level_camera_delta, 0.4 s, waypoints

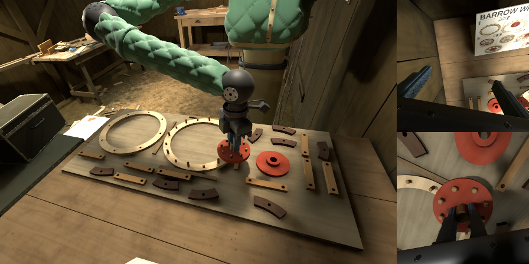R 77 435 436, 0 100 0, 36 0 -93, 21. L 273 100 38, -6 98 -19, -79 7 61, 110. Camera 531, -6 64 76, 100 9 0

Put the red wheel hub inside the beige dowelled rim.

R400505598501500500479 L499500500
